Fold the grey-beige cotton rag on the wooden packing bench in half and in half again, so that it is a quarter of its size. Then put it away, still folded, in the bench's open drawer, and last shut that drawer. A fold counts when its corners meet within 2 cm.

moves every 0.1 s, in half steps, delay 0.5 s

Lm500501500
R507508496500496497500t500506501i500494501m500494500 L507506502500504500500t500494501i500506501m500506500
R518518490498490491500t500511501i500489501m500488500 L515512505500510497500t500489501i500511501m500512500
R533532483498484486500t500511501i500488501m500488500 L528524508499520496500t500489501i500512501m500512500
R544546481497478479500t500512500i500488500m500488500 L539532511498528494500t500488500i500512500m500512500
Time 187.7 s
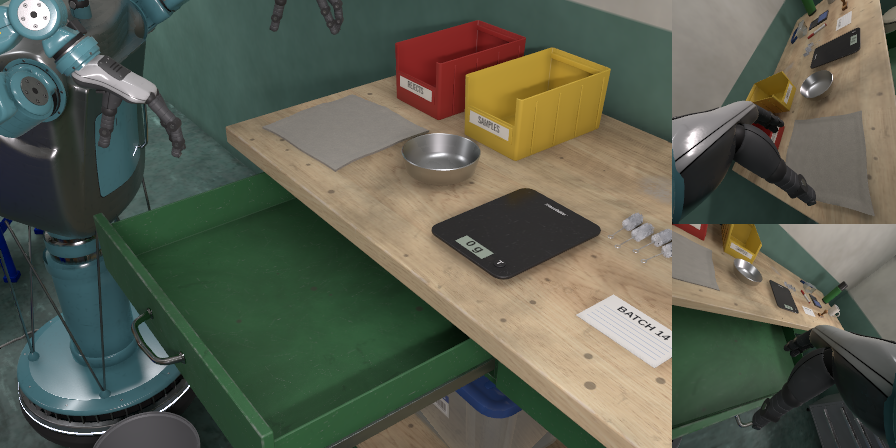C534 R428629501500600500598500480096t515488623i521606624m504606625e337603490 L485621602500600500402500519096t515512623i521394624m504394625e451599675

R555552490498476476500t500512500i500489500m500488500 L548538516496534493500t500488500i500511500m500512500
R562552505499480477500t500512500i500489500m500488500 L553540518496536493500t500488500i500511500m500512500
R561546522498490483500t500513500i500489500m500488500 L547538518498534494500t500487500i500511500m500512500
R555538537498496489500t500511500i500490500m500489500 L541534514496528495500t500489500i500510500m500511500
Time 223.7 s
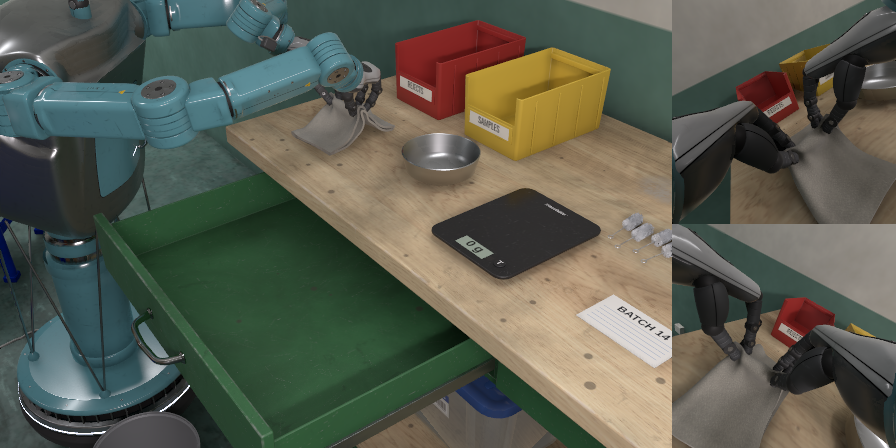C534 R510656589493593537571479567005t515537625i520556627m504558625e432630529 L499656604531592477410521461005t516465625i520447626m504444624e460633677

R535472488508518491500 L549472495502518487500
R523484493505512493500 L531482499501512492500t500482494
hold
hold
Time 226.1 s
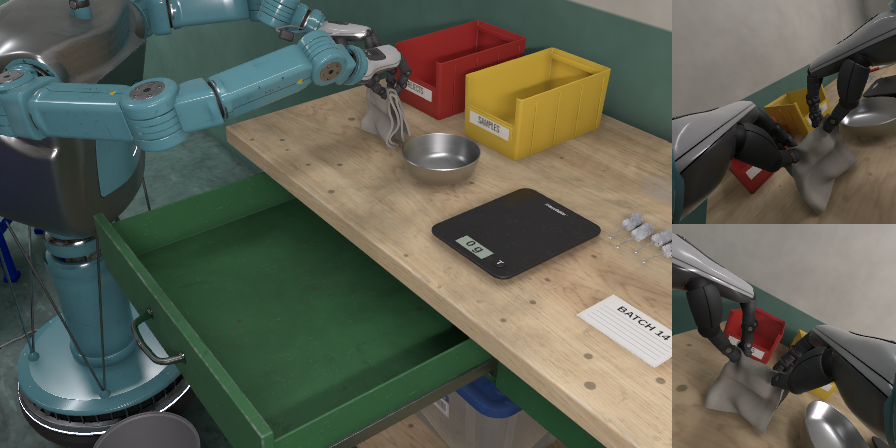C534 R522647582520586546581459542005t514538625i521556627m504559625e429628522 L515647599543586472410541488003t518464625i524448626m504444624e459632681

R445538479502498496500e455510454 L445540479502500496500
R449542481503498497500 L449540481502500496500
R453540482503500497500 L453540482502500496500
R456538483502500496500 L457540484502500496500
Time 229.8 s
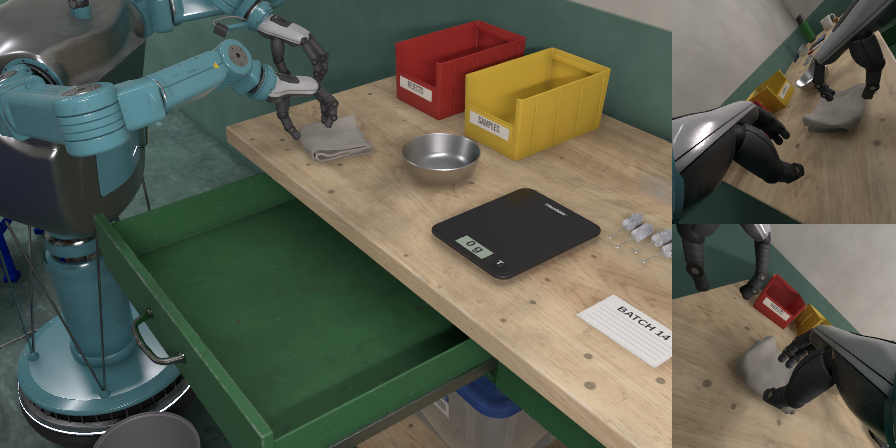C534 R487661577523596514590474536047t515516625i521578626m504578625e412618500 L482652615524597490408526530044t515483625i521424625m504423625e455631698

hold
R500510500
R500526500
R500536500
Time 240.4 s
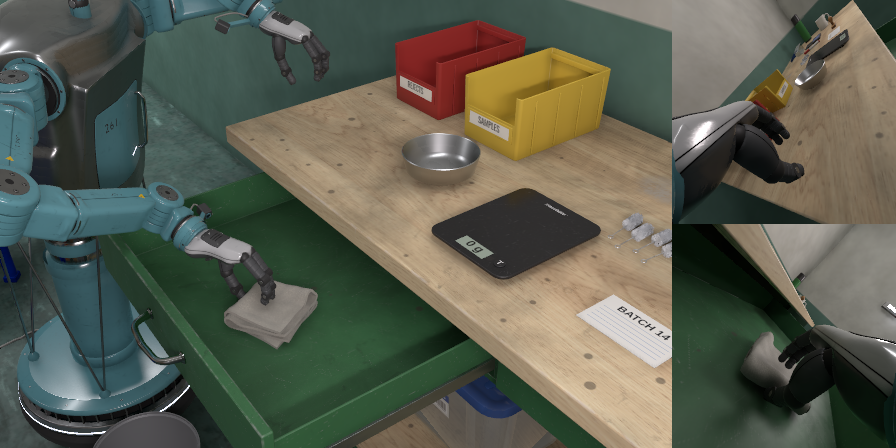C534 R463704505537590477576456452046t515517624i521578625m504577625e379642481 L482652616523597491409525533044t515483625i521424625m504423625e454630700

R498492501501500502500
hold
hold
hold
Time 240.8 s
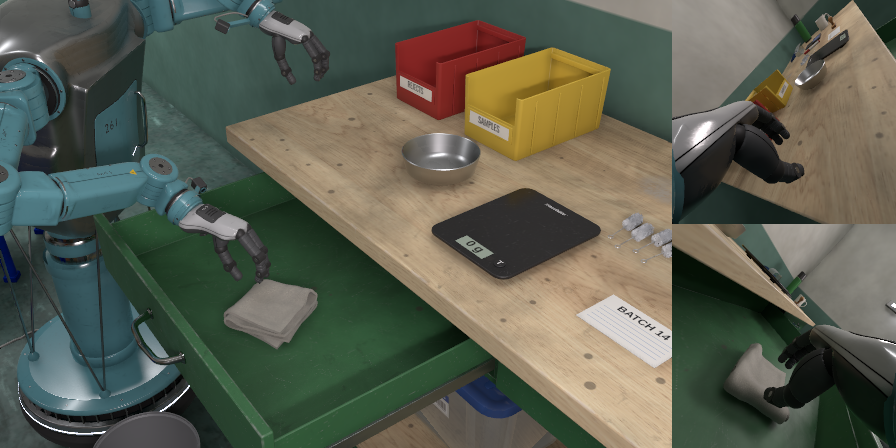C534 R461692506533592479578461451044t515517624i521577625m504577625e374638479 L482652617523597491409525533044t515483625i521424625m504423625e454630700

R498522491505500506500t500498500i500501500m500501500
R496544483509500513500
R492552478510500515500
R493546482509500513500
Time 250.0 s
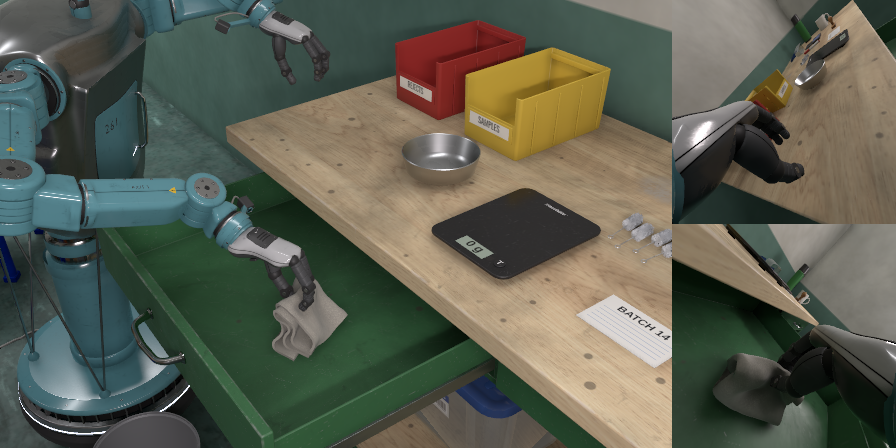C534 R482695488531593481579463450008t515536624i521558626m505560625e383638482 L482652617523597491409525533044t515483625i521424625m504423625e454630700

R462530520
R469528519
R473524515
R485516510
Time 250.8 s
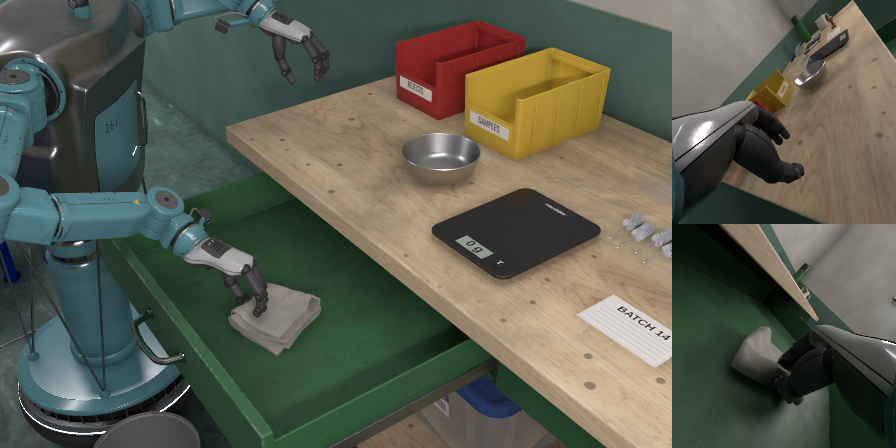C534 R462706498532593481578462451008t515536624i521558626m505560625e373642479 L482652617523597491409525533044t515483625i521424625m504423625e454630700

R519460489507498502500
R534438481510498502500
R544426478511496504500
R547436481512486505500
R544452486512478505500
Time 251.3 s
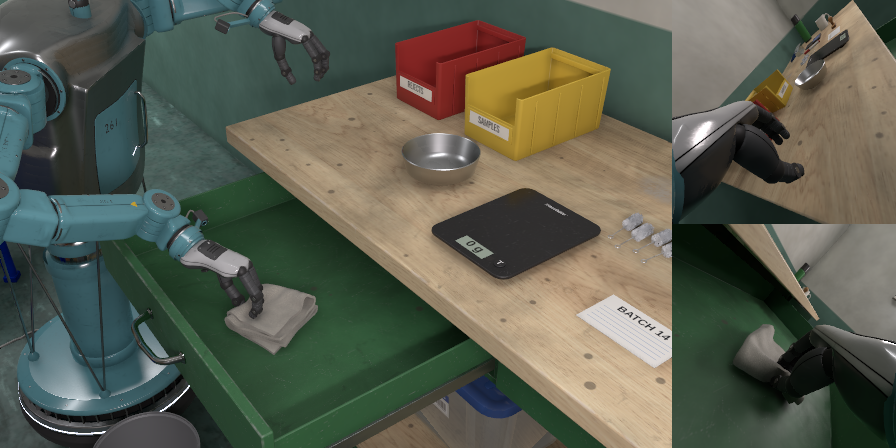C534 R461707499532593480578462451008t515536624i521558626m505560625e372642479 L482652617523597491409525533044t515483625i521424625m504423625e454630700

R541466489511472504500
R540472492511468504500
R542476493511468504500e518482503
R546476492513468502500
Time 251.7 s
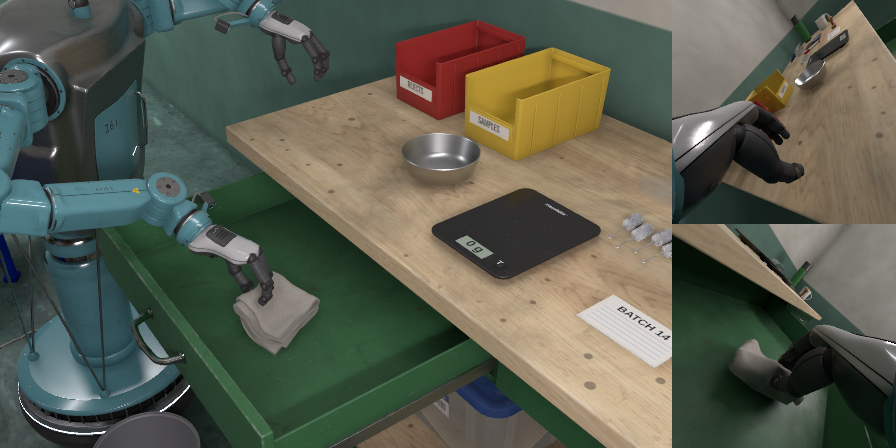C534 R466698496531594486579466449008t515536624i521558626m505560625e371639479 L482652617523597491409525533044t515483625i521424625m504423625e454630700

R547476491513468502500
R547478491512468505500
R549478492510468505500
R547476494510470502500
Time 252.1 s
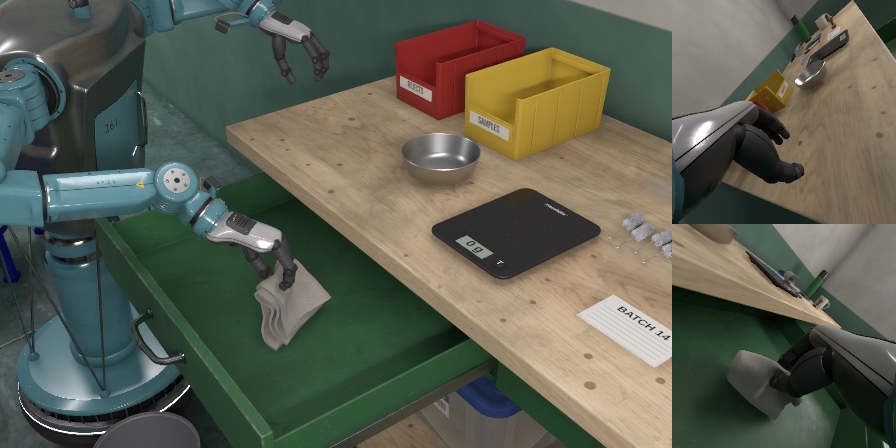C534 R476688494528596501589475463008t516535624i520558626m505559624e372636479 L482652617523597491409525533044t515483625i521424625m504423625e454630700

R539482496510474502500
R527486498507480502500
R514494501
R504498502500496500500
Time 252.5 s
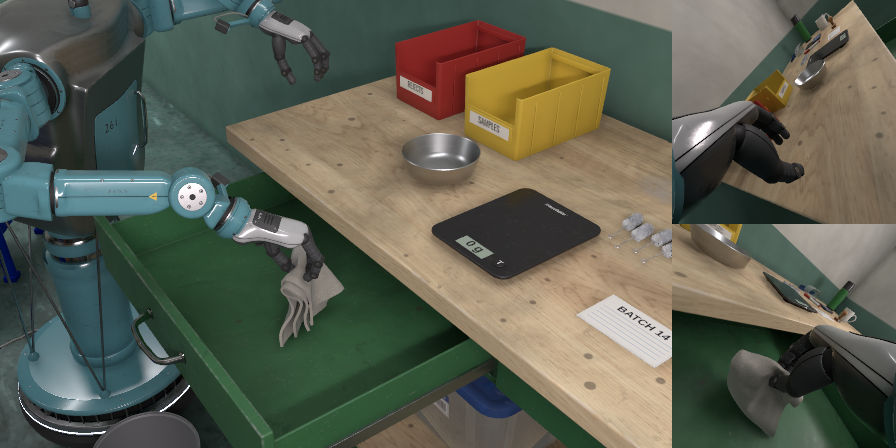C534 R484684493524596514596479480008t517535624i520558626m505559624e380632481 L482652617523597491409525533044t515483625i521424625m504423625e454630700

hold
hold
hold
hold
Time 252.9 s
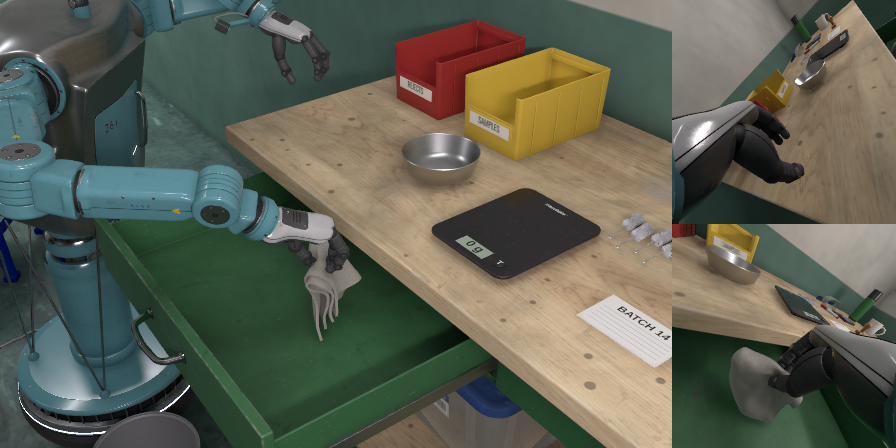C534 R493679492517595525598482499008t518535625i520557626m505558624e390633484 L482652616523597491409525533044t515483625i521424625m504423625e454630700

hold
hold
hold
hold
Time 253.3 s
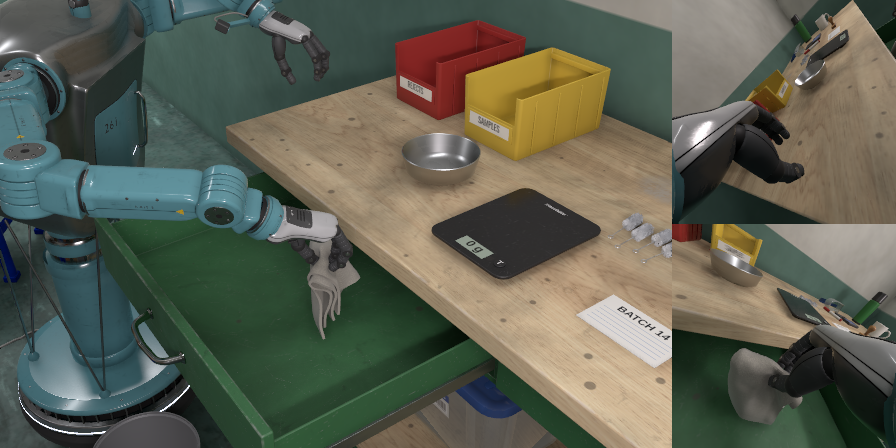C534 R494679492517595526598482501008t518535625i520557626m505558624e391634485 L482652617523597491409525533044t515483625i521424625m504423625e454630700

hold
hold
hold
R486520499501500504500
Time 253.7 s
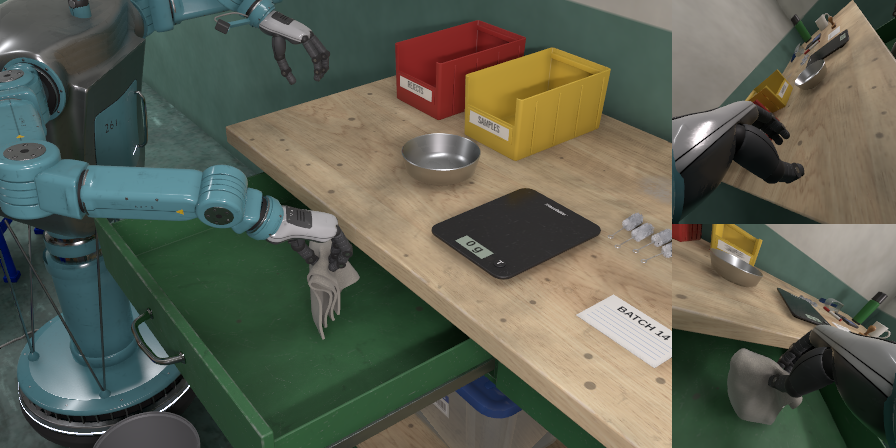C534 R494679492517595526598482501008t518535625i520557626m505558624e391634484 L482652617523597491409525533044t515483625i521424625m504423625e454630700

R470540499501500507500
R457552500499500508500e471506488
R449552499495500510500e463498487
R445552500492500509500
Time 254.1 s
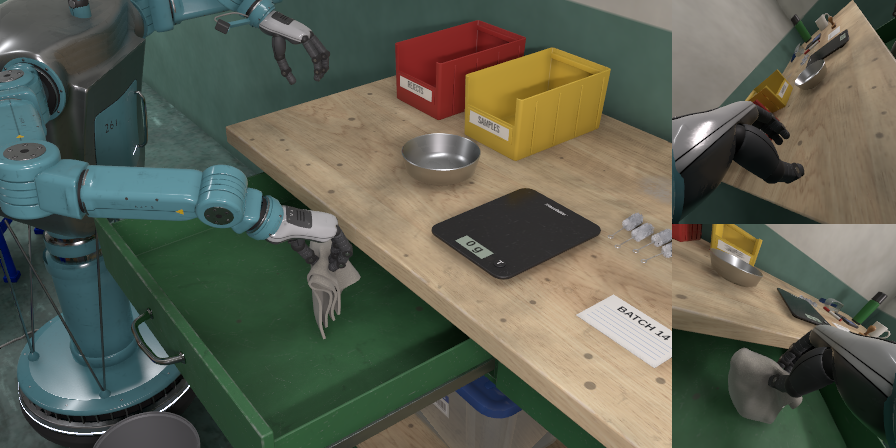C534 R494679492517595526598482501008t518535625i520557626m505558624e391634484 L482652617523597491409525533044t515483625i521424625m504423625e454630700

R442548500492500509500
R442548500489500509500
R446544499485500507500
R452538502485500505500
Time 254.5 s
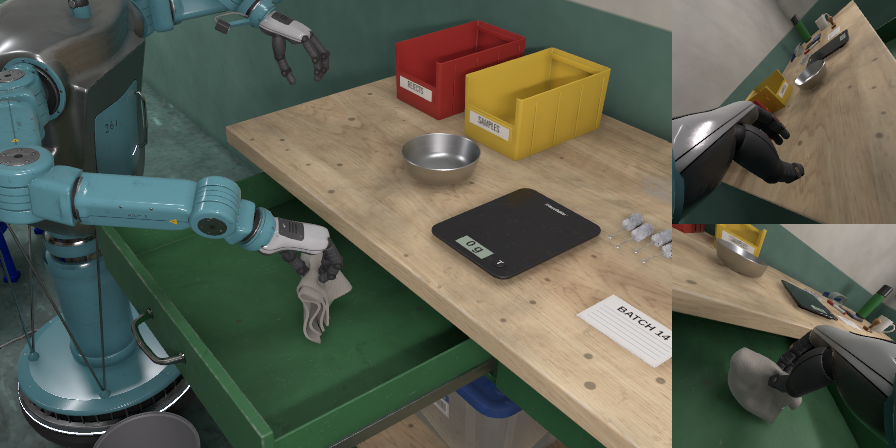C534 R489686492513596526599486501008t518535625i520557626m505558624e387635483 L482652617523597491409525533044t515483625i521424625m504423625e454630700

R457534502487500503500
R462532501487500503500
R469528501488500505500
R482516500493500504500
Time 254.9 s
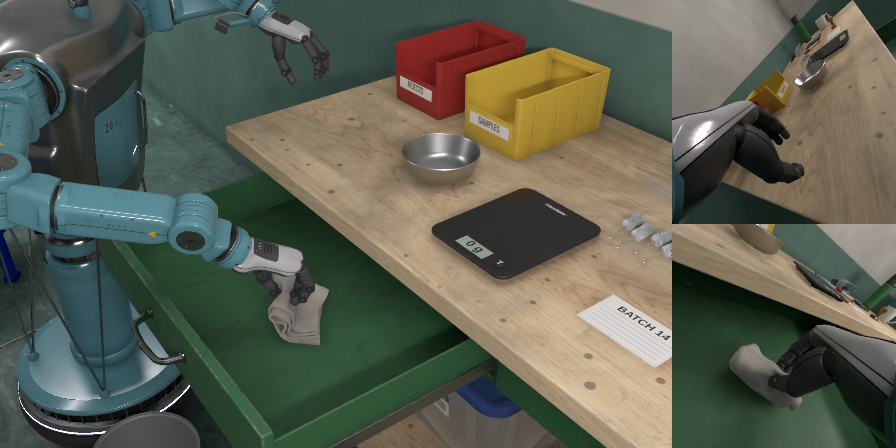C534 R477696492507598519600492501008t518535625i520557626m505558624e379635480 L482652616523597491409525533044t515483625i521424625m504423625e454630700

R493506501
hold
hold
hold
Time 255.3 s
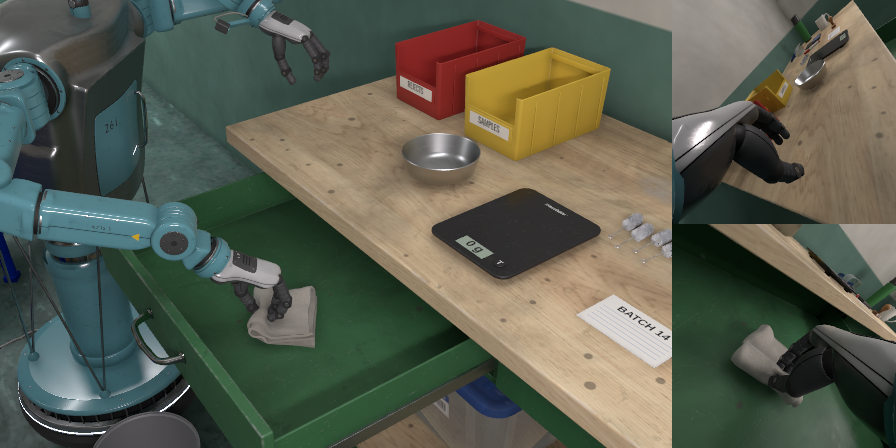C534 R467704491505599509600495501008t518535625i520557626m505558624e372636479 L482652617523597491409525533044t515483625i521424625m504423625e454630700

R516488500504500499500
R533472498510500497500
R550458499515500495500 L500500500
R557450501516498497500
R561448503516498494500
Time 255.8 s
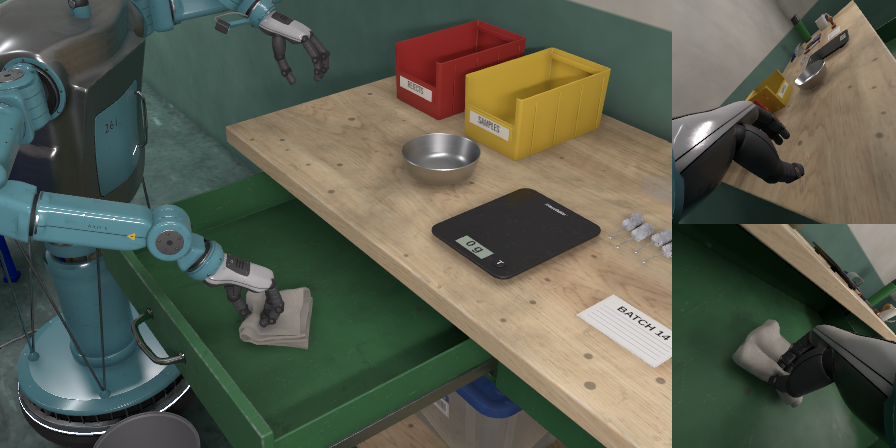C534 R465706491504600506600496501008t518535625i520557626m505558624e371636479 L482652617523597491409525533044t515483625i521424625m504423625e454630700

R561448503513500491500e543492510
R559450502511500491500e544492512
R555452500511498491500e543494513
R539470487508498493500
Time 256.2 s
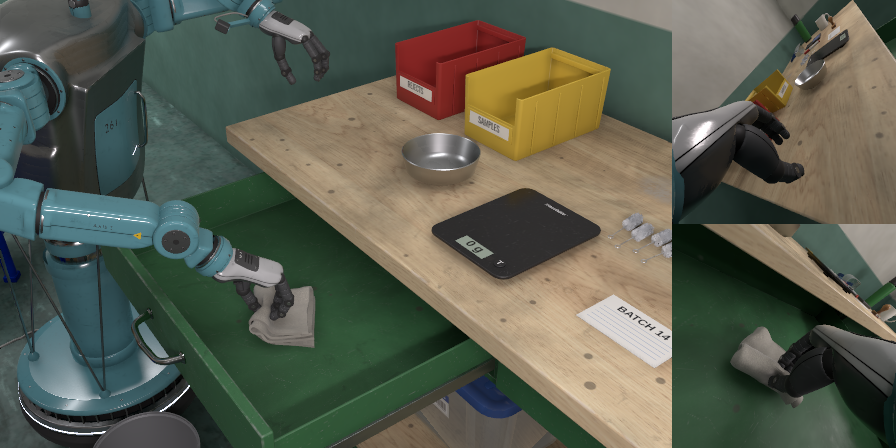C534 R471701491506599512600494501008t518535625i520557626m505558624e375636479 L482652617523597491409525533044t515483625i521424625m504423625e454630700

R518492474505500496500
R492514470500502500500
R474528473497502503500
R456538480494500505500
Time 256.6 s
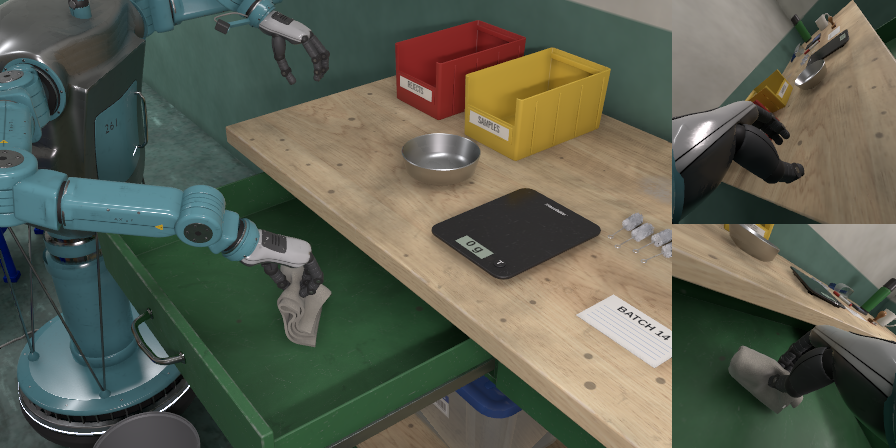C534 R482691492509597521600490501008t518535625i520557626m505558624e384634482 L482652617523597491409525533044t515483625i521424625m504423625e454630700

R450542488491500508500
R446544496489500509500
R448544500487502509500
R452542502485502507500
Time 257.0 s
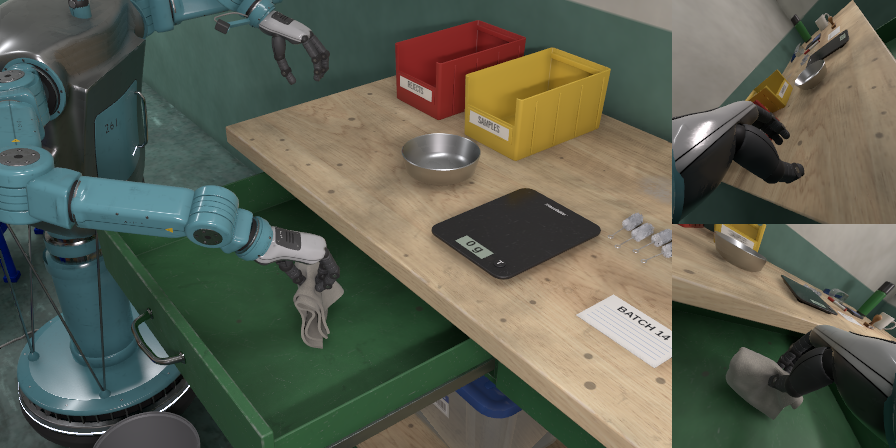C534 R488687488513596526599487501008t518535625i520557626m505558624e388635483 L482652617523597491409525533044t515483625i521424625m504423625e454630700

R457536502485500505500
R463532503485500505500
R469528503487500503500
R481516503
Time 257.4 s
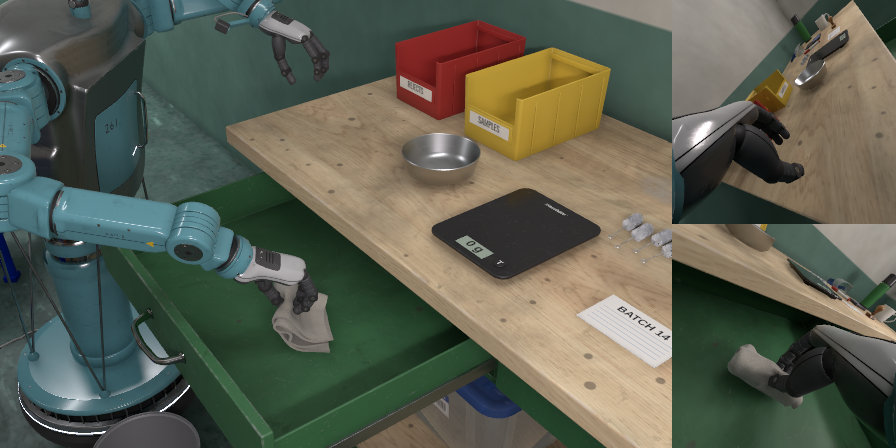C534 R479694485509597521600491501008t518535625i520557626m505558624e380637481 L482652617523597491409525533044t515483625i521424625m504423625e454630700

hold
hold
R500502500498500501500
hold
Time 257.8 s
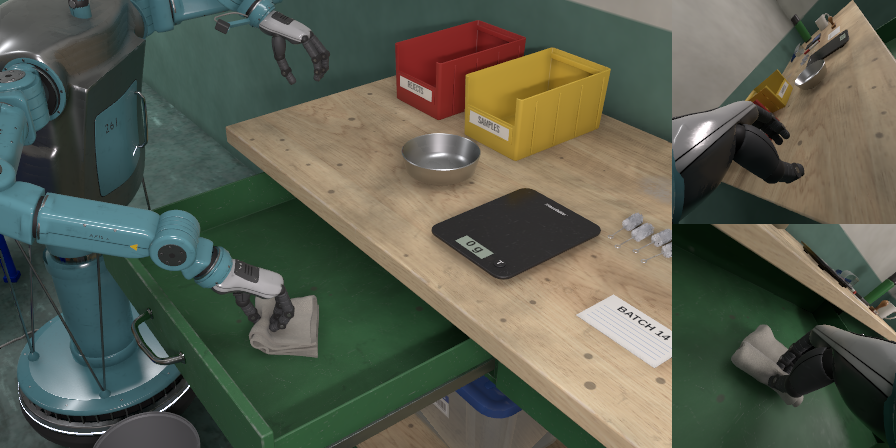C534 R469704485504599509600496501008t517535625i520557626m505558624e373637479 L482652617523597491409525533044t515483625i521424625m504423625e454630700

hold
hold
R500500500t499514495i500490497m500499500
Rt498502498i501502499m499507501
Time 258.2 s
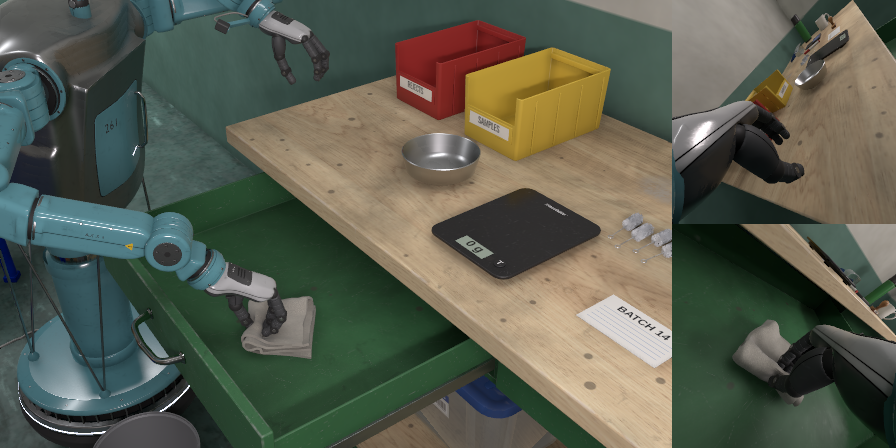C534 R466706485504600506600496501008t517535625i520557626m505558624e372637479 L482652617523597491409525533044t515483625i521424625m504423625e454630700

R500498500t498488500i501515500m499515502
R500496500t498483500i500519500m500517501
Rt498482500i500518500m500515501
R500494500t499490500i500513499m500511500
R496478501498500494500t500497500i500503500m500505500
R492460499497500490500i500499500m500499500
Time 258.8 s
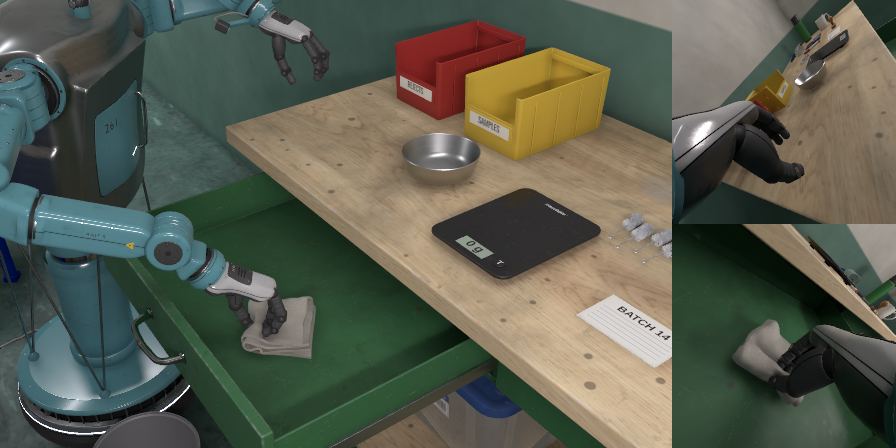C534 R466706485504600505600496501009t517534625i521558626m504559624e372637479 L482652617523597491409525533044t515483625i521424625m504423625e454630700

R487444500497500487500
R486440502495500485500i500498500
R489444502495500485500
R490456501497500490500
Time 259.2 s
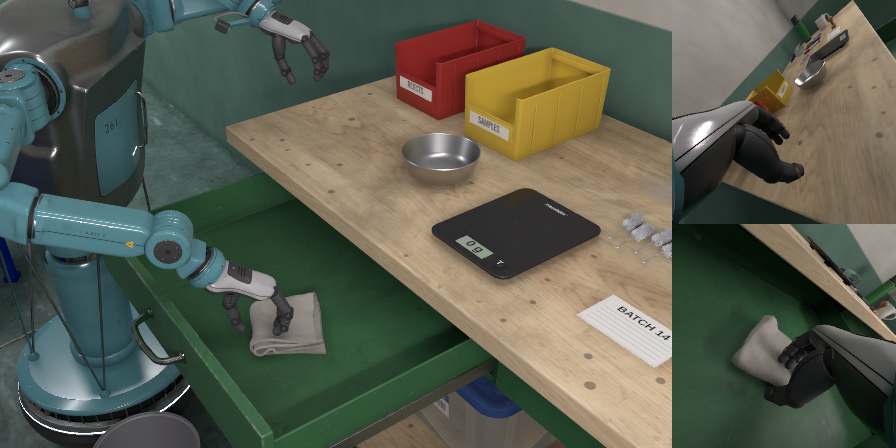C534 R466705485504600505600496501046t515517624i521578625m504578625e372637479 L482652617523597491409525533044t515483625i521424625m504423625e454630700

R494476500498500494500
hold
hold
R500500500
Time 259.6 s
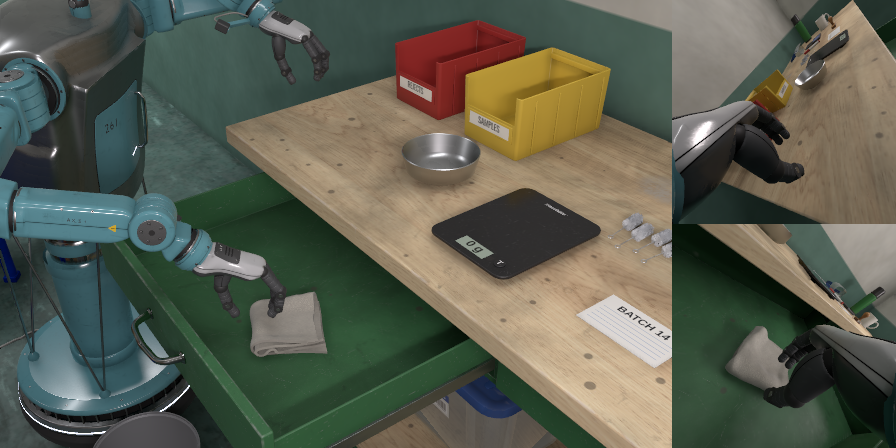C534 R464694486512599502599487501045t515517625i521577625m504577625e364636478 L482652617523597491409525533044t515483625i521424625m504423625e454630700

hold
hold
hold
hold
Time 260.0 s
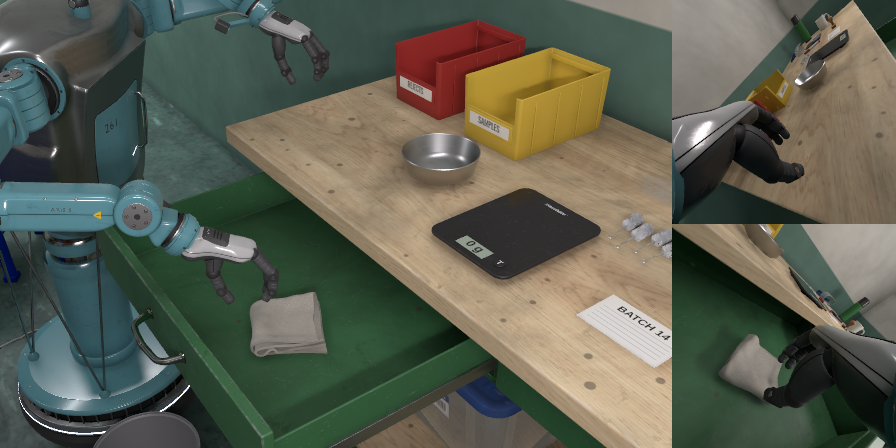C534 R463688485518598500598482501045t515517625i521576625m504577625e360635478 L482652617523597491409525533044t515483625i521424625m504423625e454630700

Re500508503
hold
R500502500
Re498504501
Re498514501 Le499502498
hold
Re500518503
hold
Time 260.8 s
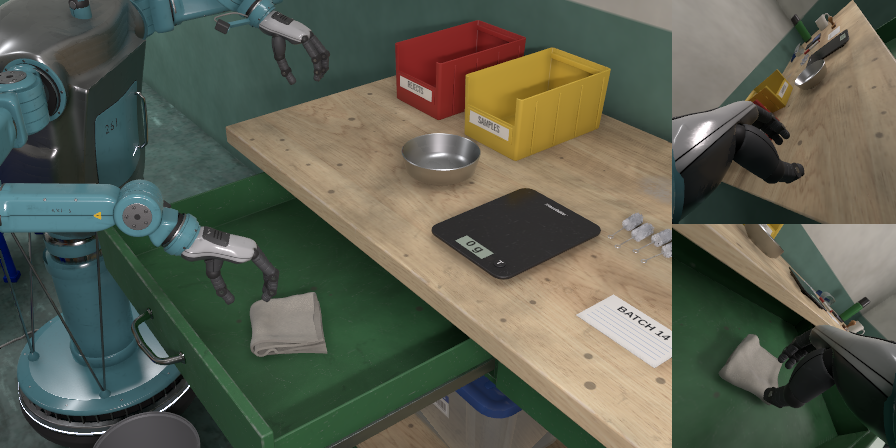C534 R463688485518598500598482501045t515517625i521576625m504577625e360636478 L482652617523597491409525533044t515483625i521424625m504423625e454630700

Re498514501
hold
Re498516501
hold
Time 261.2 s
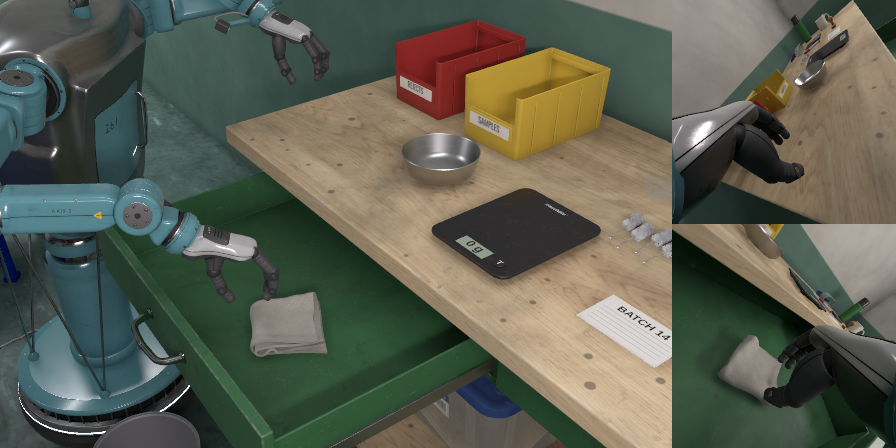C534 R463688485518598500598482502045t515517625i521576625m504577625e359638478 L482652617523597491409525533044t515483625i521424625m504423625e454630700

Re497522503
Re500522503
Re498530504
Re500534506
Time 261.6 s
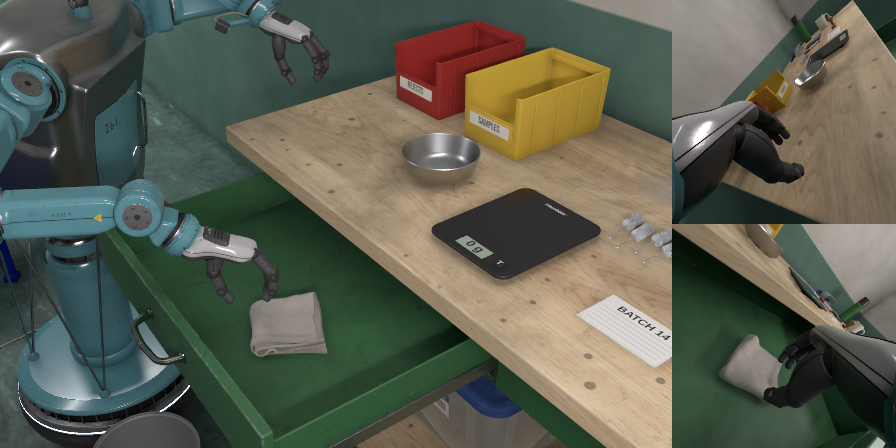C534 R463689485517598500598483501045t515517625i521576625m504577625e359640478 L482652617523597491409525533044t515483625i521424625m504423625e454631700

Re501542507
Re503550510
Re509562516
R499498498t500502500i500498500m500498500e509562519
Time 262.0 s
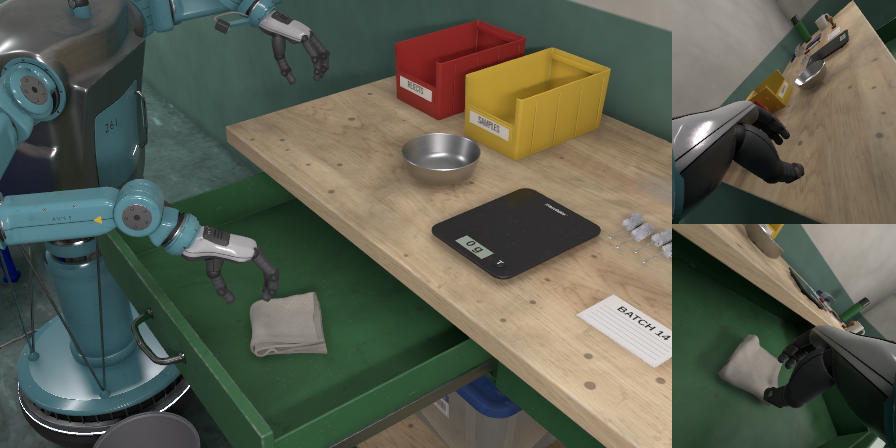C534 R463688486517598500598483502045t515517625i521576625m504577625e359644479 L482652617523597491409525533044t515483625i521424625m504423625e454631700

R492486488500502497500t500508500i500492500m500492500e496532511
R486470475499502493500t500512500i500488500m500488500e482498500
R475452456500500487500t500512500i500488500m500488500e464480494
R465442443500500484500t500512500i500488500m500488500e459488498
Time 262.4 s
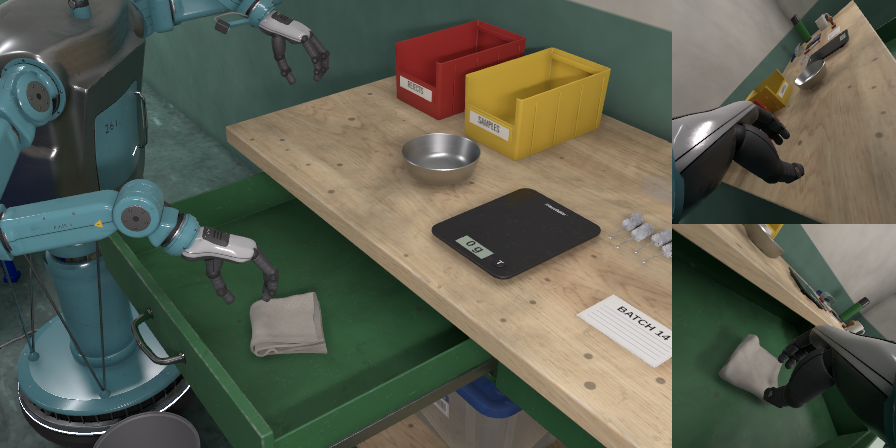C534 R463688485518598500598482502045t515517625i521576625m504577625e359653480 L482652617523597491409525533044t515483625i521424625m504423625e454631700

R457444429500502482500t500502499i500498499m500499499e462514509
R454456419500502479500t500507498i500495499m500497499
R449474410500502476500t500503500i500497500m500497500
R446488407500502476500t500502500i500498500m500498500
